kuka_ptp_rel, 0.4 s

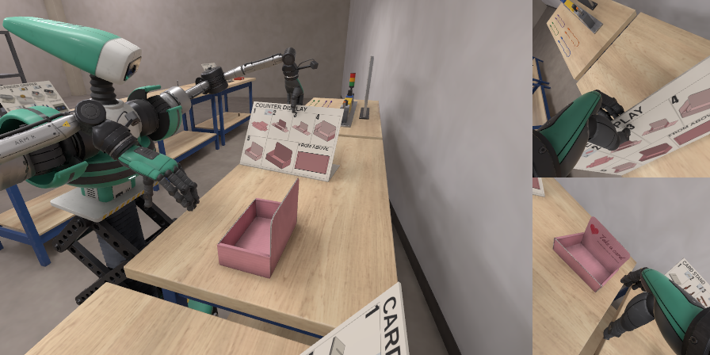R joints 104 84 -73 144 77 -75 51, 397 -196 192, 8 2 -100, 97 22 9, 93, tips 15 -7 125, 21 101 126, 4 101 126, -13 101 122, -28 101 104. L joints 146 67 -126 67 84 -100 74, 491 568 243, -4 -31 -95, -14 -94 32, 21, tips 15 -31 123, 21 -65 125, 4 -68 125, -12 -68 121, -27 -70 109. Torso joints 224. Base. Camera 771 -630 497, -30 85 -43, 95 32 -1

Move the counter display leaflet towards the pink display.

L: GRIP(16.2)
L: SET_thumb({thumb_x 1.0, thumb_y -11.3, thumb_z -2.2})
L: SET_index({index_x 0.0, index_y 5.7, index_z -0.8})
L: SET_middle({middle_x 0.0, middle_y 2.2, middle_z 0.3})
L: SET_ring({ring_x -1.0, ring_y 1.9, ring_z 0.0})
L: SET_little({little_x 0.1, little_y 3.3, little_z 0.0})
